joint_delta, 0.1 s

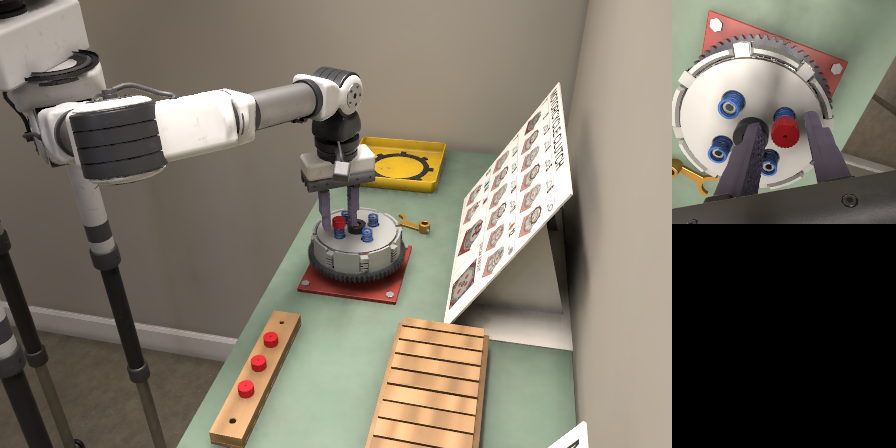R joints 49 108 -91 120 -75 80 127, 650 84 116, 0 0 -100, -85 -53 0, 34. Torso joints 642. Base. Camera 895 -813 685, -23 82 -53, 97 25 -3

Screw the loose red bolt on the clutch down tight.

R501471516500482527212499 B500500500
